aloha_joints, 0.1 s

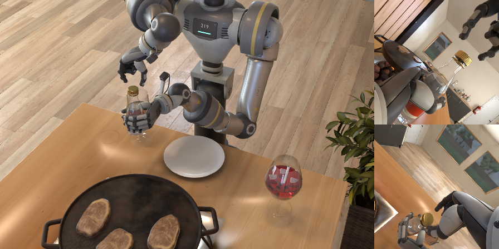R joints 132 -1 -121 63 -68 113 -50, 545 -35 339, 0 0 -100, 9 -100 0, 23, tips 12 15 104, 13 64 105, 5 36 62, -8 34 55, -18 33 50. L joints 26 3 -35 117 -16 -51 116, 565 -62 224, 57 -82 0, -82 -57 -4, 16, tips 14 -23 102, 18 -55 104, 4 -48 100, -10 -51 101, -22 -65 91. Torso joints 420. Camera 1442 545 1069, -69 -32 -64, -42 91 0
[0.458, 0.057, -0.607, 2.049, -0.287, -0.891, 2.024, 0.20, 0.014, -0.023, 0.102, 0.018, -0.055, 0.104, 0.004, -0.048, 0.100, -0.010, -0.051, 0.101, -0.022, -0.065, 0.091, 2.296, -0.012, -2.104, 1.097, -1.182, 1.973, -0.868, 0.28, 0.012, 0.015, 0.104, 0.013, 0.064, 0.105, 0.005, 0.036, 0.062, -0.008, 0.034, 0.055, -0.018, 0.033, 0.050, 0.420]

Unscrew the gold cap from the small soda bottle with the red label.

[0.460, 0.058, -0.607, 2.052, -0.285, -0.897, 2.021, 0.01, 0.017, -0.053, 0.091, 0.017, -0.038, 0.099, 0.004, -0.046, 0.098, -0.010, -0.045, 0.099, -0.022, -0.063, 0.091, 2.281, 0.001, -2.105, 1.143, -1.184, 1.949, -0.829, 0.32, 0.012, 0.013, 0.104, 0.012, 0.066, 0.105, 0.005, 0.037, 0.062, -0.008, 0.034, 0.056, -0.018, 0.033, 0.050, 0.421]
